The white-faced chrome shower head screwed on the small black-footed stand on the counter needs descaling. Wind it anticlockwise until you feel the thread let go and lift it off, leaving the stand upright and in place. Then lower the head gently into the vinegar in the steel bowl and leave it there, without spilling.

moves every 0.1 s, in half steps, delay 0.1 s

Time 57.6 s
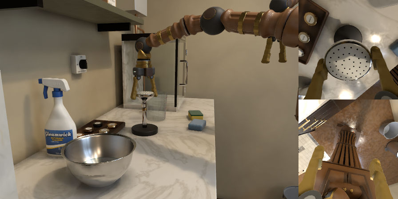C512 R626511477501600500587500549100e693432502 L495549489501600499585500553094e560472448

L519470477
L519470477498496496500
L521476477
L521490477
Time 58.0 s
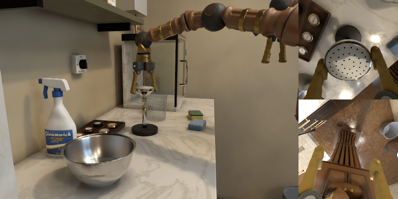C512 R626511477501600500587500549100e693432502 L495543490501600500585500553094e560469447

hold
hold
hold
L515508467
L510506456
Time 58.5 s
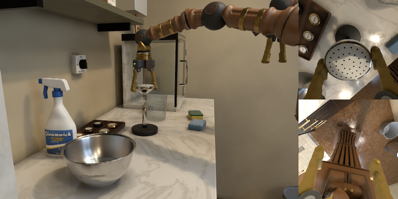C512 R626511477501600500587500549100e693432502 L495541490501600499585499553094e560468447

L499502432500498498500
L488498410500500500500
L475498389500500502500
L468502373
